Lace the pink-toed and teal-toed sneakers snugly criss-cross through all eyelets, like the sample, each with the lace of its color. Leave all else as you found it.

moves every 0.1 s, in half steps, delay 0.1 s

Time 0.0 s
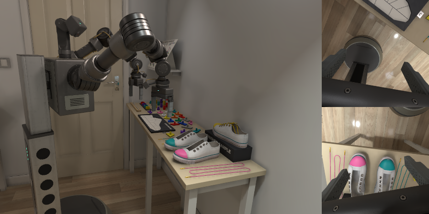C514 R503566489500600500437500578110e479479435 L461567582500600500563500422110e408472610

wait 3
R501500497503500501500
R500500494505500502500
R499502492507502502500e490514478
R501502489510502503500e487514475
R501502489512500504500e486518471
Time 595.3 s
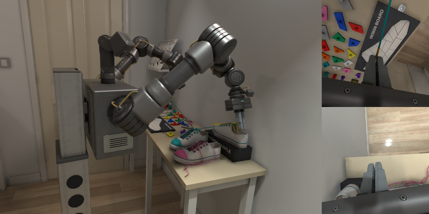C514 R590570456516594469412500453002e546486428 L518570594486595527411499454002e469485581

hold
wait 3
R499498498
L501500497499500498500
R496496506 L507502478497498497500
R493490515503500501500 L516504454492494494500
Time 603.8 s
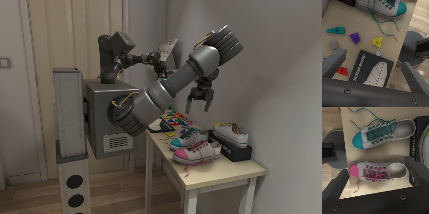C514 R549566501488597523588500547110e549488421 L514565584523586456411500454110e433509618

done
